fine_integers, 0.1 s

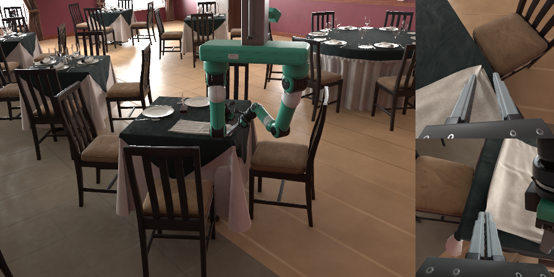R 233 205 777, -2 70 -71, 96 20 17, 2. L 381 210 769, 61 -21 -76, -34 -94 -2, 32. Base. Camera -1861 -416 1757, 85 31 -42, 33 -94 -4
23299,20493,77709,-15292,-20195,-8162,180,38107,21032,76886,28151,-5056,10335,3221,0,0,0

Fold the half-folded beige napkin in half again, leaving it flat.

23298,20489,77710,-15294,-20194,-8166,102,38014,21069,76386,28158,-5063,10339,3190,-3,-2,0
